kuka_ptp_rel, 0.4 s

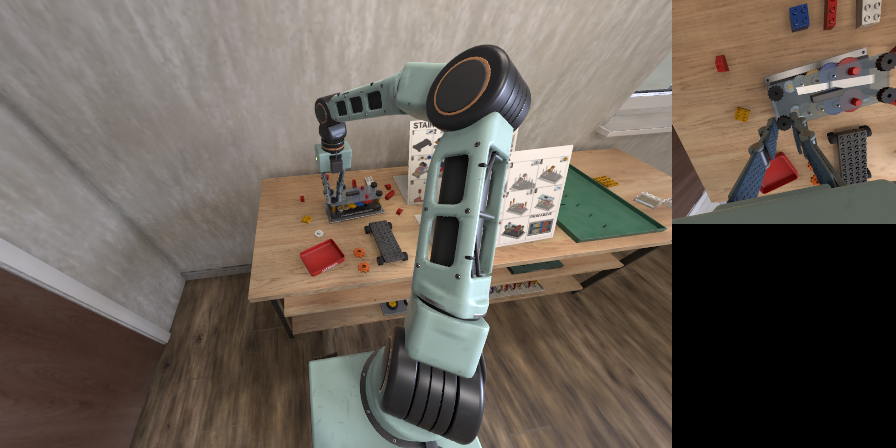R joints 26 42 49 87 -34 66 -157, 573 52 103, 1 0 -100, 11 -99 0, 23. Torso joints 230. Base. Head -8 48. Camera -2 124 604, 66 -9 -74, -14 -99 0

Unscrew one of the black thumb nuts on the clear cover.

PTP_REL {A1 0.01, A2 0.00, A3 -0.01, A4 0.00, A5 0.01, A6 -0.01, A7 -0.08}
GRIP(38.1)
